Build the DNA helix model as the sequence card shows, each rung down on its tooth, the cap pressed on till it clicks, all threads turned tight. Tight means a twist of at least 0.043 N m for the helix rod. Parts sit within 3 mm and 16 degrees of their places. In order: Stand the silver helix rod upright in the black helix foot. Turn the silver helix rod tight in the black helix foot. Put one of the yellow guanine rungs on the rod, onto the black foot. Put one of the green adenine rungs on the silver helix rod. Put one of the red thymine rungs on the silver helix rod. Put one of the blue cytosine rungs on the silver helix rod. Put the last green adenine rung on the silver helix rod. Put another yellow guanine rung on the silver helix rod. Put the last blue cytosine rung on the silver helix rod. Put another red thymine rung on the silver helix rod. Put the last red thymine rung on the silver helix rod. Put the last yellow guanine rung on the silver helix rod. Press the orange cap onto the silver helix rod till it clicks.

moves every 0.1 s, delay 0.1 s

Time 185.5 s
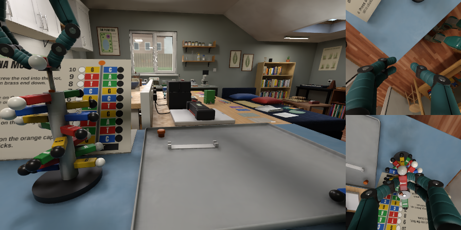C515 R446494309491599512411498454011t500485644i512513646m488513646e526423303 L383480275500600500576500435030t500524645i512477647m488477647e371444205 E476515

R501517499
R501511500
R500506500
hold
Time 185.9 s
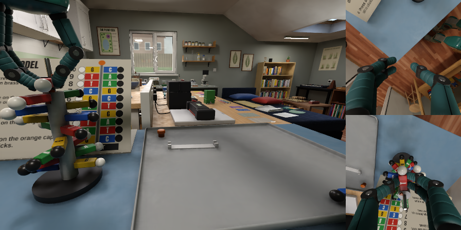C515 R447501309491599512412498453011t500485644i512513646m488513646e525426304 L383480275500600500576500435030t500524645i512477647m488477647e371444205 E476515

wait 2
Rt500512495i500491496m500490496
R501499500t500499500i500499500m500499500
R501498500t500498500i500501500m500501500
R500498500t500497500i500503500m500502500
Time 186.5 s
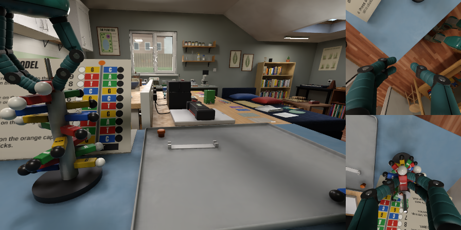C515 R447501309491599512411498454012t500484645i512514646m488514647e525426305 L383480275500600500576500435030t500524645i512477647m488477647e371444205 E476515

Rt500497500i500504500m500503500
R500498499t500494500i500508500m500508500
R503495496
R508492492500499500500
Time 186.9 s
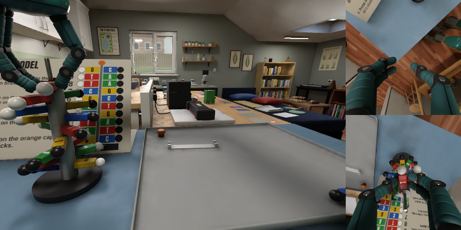C515 R447501309491599512411498454021t500480645i512518646m488518647e525426304 L383480275500600500576500435030t500524645i512477647m488477647e371444205 E476515

R521489487500496500500
R536489485500494500500
R551494486500490500500
R561499489499487500500
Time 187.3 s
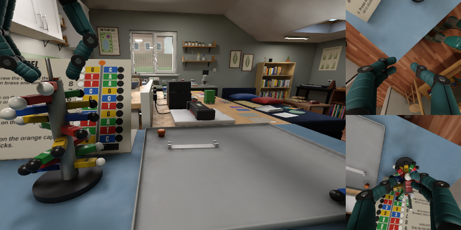C515 R456496304491599512414498449029t500476645i512522646m488523647e534421305 L383480275500600500576500435030t500524645i512477647m488477647e371444205 E476515

R566504493499485499500
R568508496500485499500
R567511498500485499500
R567513499499484499500e570515492
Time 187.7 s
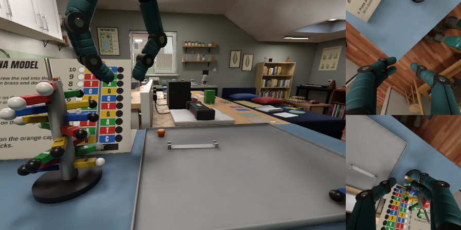C515 R483497301488599510426498433029t500476645i512522646m488523647e562421307 L383480275500600500576500435030t500524645i512477647m488477647e371444205 E476515

R566514501500484499500e570518485
R567515502500484499500
R566515502500485499500
R566516503500485498500
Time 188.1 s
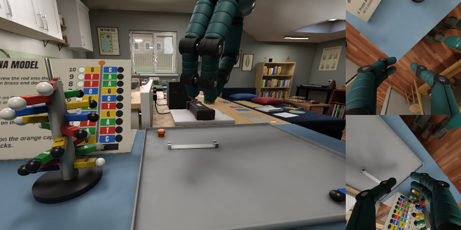C515 R512503302486599507444498417029t500476645i512522646m488523647e593430301 L383480275500600500576500435030t500524645i512477647m488477647e371444205 E476515

R565516503500484499500
R565517504500484499500
R565519503501484499500e546534441
R565520503501485499500e536533439
